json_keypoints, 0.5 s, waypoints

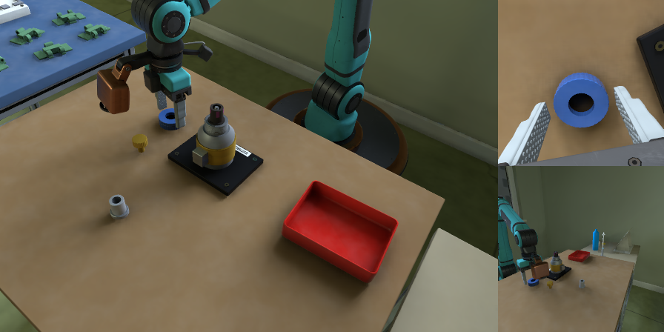R 672 -156 29, 0 0 -100, 25 97 0, 69. Camera 1126 356 563, -59 -38 -72, -60 80 7
{"arm": {"points": [672.2, -156.0, 148.6, 660.8, -198.7, 28.6, 682.6, -112.8, 28.6]}}

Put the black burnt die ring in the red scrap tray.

{"arm": {"points": [651.1, -93.3, 272.5, 667.3, -129.2, 154.5, 677.6, -64.4, 154.5]}}
